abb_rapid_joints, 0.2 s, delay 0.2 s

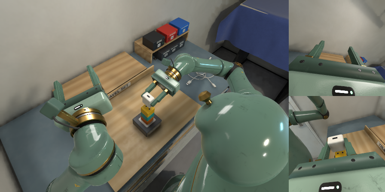R joints 59 64 -36 131 -77 53 -46, 423 -109 219, 14 94 -31, 99 -15 0, 43. L joints 83 17 -24 134 67 -115 87, 512 88 438, 90 -45 0, -43 -87 22, 77. Torso joints 234. Base. Camera 207 201 737, 37 -48 -80, -78 -62 1
T_ROB_R: MoveAbsJ [58.5,64.4,-36.1,131.2,-76.5,53.5,-46.3], vmax, fine, tool0;
T_ROB_R: g_MoveTo 43.1;
T_ROB_L: MoveAbsJ [82.6,17.3,-24.3,134.2,67.5,-115.0,86.7], vmax, fine, tool0;
T_ROB_L: g_MoveTo 77.0;
Set_torso [234.4];
Set_base [0.0,0.0,0.0];

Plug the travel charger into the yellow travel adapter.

T_ROB_R: MoveAbsJ [56.2,64.6,-36.1,131.1,-76.0,52.1,-48.6], vmax, fine, tool0;
T_ROB_R: g_MoveTo 33.3;
Set_base [-0.1,0.0,0.0];
